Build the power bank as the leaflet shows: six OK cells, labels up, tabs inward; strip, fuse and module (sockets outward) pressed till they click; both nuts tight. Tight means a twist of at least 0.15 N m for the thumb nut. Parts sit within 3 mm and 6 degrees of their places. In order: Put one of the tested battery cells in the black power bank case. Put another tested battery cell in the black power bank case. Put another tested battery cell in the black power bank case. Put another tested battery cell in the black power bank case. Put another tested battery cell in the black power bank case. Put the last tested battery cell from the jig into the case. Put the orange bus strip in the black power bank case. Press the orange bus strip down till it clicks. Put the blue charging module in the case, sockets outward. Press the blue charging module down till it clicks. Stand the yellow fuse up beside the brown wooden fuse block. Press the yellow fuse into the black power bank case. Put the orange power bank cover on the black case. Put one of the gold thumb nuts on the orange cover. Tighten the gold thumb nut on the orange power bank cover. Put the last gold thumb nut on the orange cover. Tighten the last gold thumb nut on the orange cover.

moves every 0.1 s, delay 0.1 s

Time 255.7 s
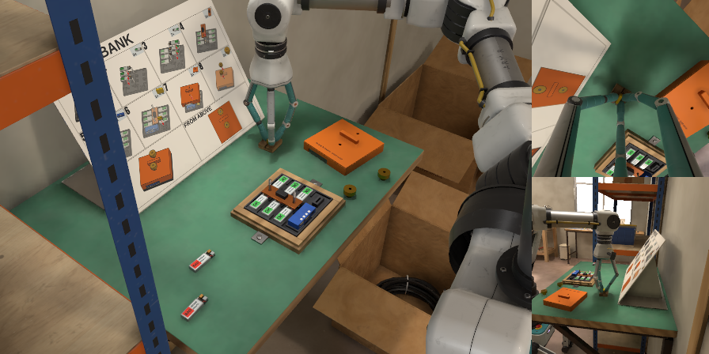C541 R503677482500600500586500448005t500490700i507505699m494505699e592604476

Ri491492496m510491495
Rt500511496
Ri492491496
Rm508490496
hold
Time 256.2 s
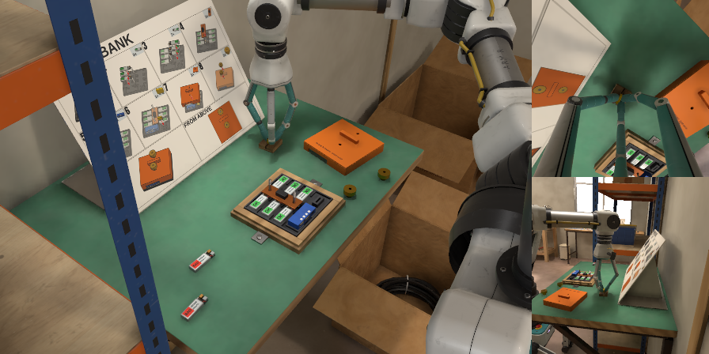C541 R503677482500600500586500448003t500491699i505504698m495504698e592604476

hold
hold
R500497498
R500496498i493491496
R500495498
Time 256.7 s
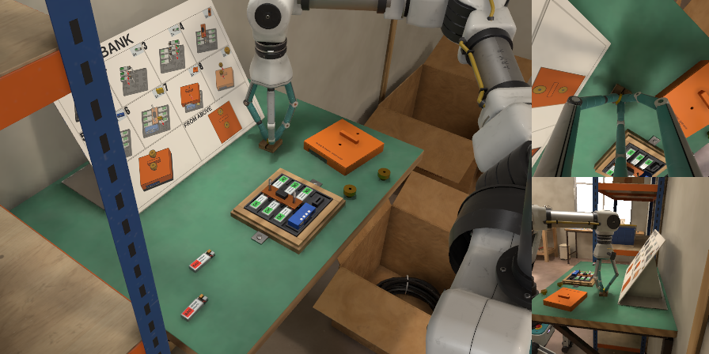C541 R503677482501600500586500448002t500490699i505504698m495504699e592604476

R501494499
R501493499i494491496m507490495
R501492499
R500492499
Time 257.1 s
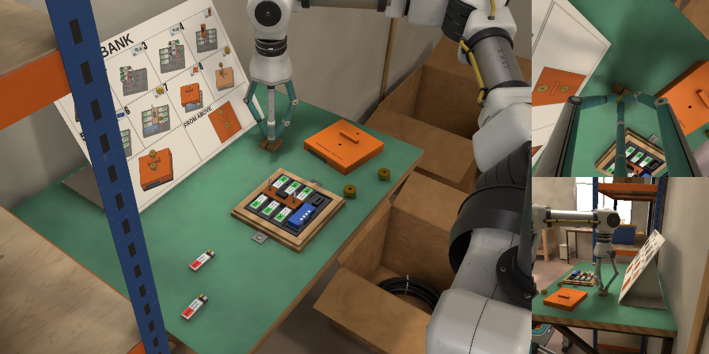C541 R503676482501600500586500448002t500490699i506503698m495504698e592604476

R500493499i494491497m506490496
R500493499
hold
R500495498
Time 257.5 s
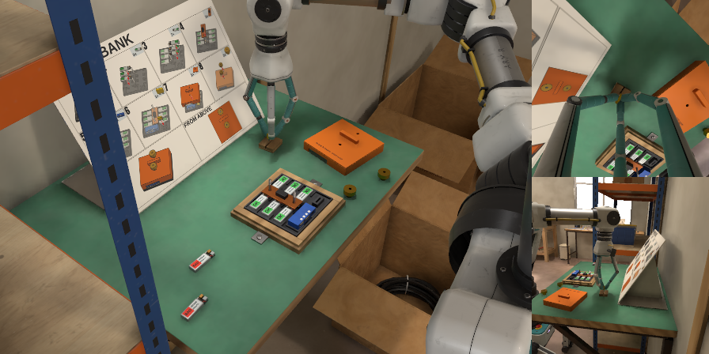C541 R503674483501600500586500448002t500490699i506503698m495503698e592603476

hold
hold
Ri495491497m505490497
hold
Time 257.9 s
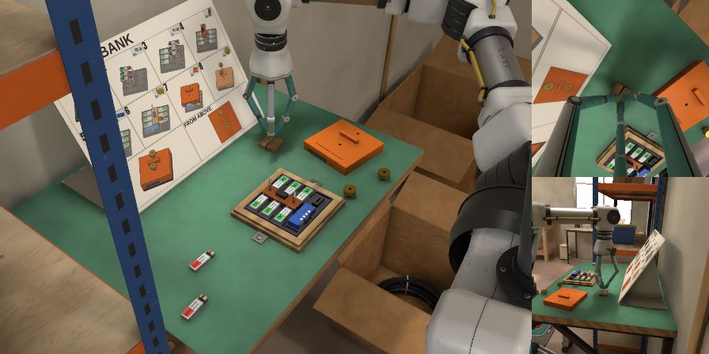C541 R503673482500600500586500448002t500490699i506503698m495503698e592603476

hold
R501495498
R501487498500500501500
R501480498
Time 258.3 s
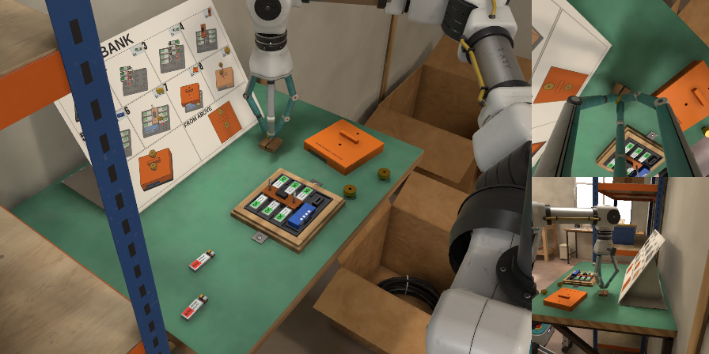C541 R503673482500600500586500448003t500490699i506503698m495503698e592603476

hold
hold
hold
hold
